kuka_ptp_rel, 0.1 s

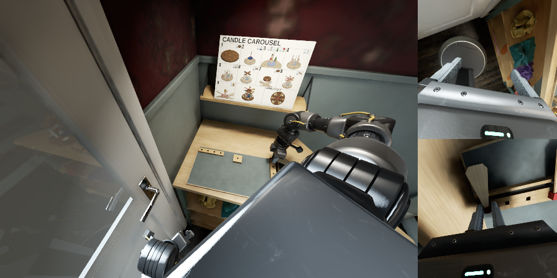R joints -14 75 -10 83 -64 -11 41, 281 -657 42, 0 0 -100, -62 78 0, 19. L joints -5 5 -55 122 0 -100 60, 253 -18 60, 13 -22 -97, 7 -97 23, 110. Torso joints 903. Base. Head -38 47. Camera 113 -49 749, 54 -42 -73, -62 -79 0

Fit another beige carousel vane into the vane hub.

R: PTP_REL {A1 -0.25, A2 0.08, A3 0.10, A4 0.21, A5 0.10, A6 0.00, A7 0.16}
R: GRIP(0.0)
